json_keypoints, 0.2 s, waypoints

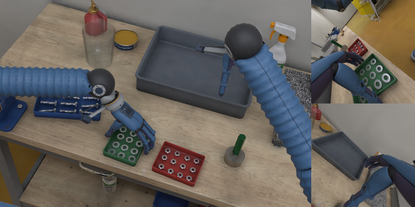R 787 -224 279, 0 0 -100, 100 0 0, 116, tips 15 -27 139, 23 111 142, 6 111 142, -11 111 137. L 640 17 25, 0 0 -100, 7 100 0, 116, tips 15 27 139, 23 -111 142, 6 -111 142, -11 -112 137. Camera -94 -223 1105, 64 14 -75, 31 -95 8
{"right": {"points": [787.4, -223.6, 399.3, 719.1, -223.7, 279.4, 855.3, -223.8, 279.1], "thumb": [15.0, -27.0, 138.7], "index": [23.1, 110.7, 142.2], "middle": [6.1, 111.0, 142.1], "ring": [-10.6, 111.5, 137.5]}, "left": {"points": [640.0, 16.7, 145.2, 644.8, 85.2, 25.5, 635.8, -50.7, 24.9], "thumb": [15.1, 26.8, 138.8], "index": [23.0, -110.9, 142.2], "middle": [6.0, -110.9, 142.1], "ring": [-10.5, -111.6, 137.4]}}

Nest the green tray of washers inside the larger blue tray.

{"right": {"points": [787.1, -223.7, 399.4, 719.0, -223.8, 279.5, 855.2, -223.9, 279.4]}, "left": {"points": [639.5, 17.3, 141.7, 644.4, 85.7, 21.9, 635.3, -50.2, 21.4], "index": [23.1, -110.9, 142.2], "middle": [6.0, -110.8, 142.1], "ring": [-10.6, -111.5, 137.5]}}
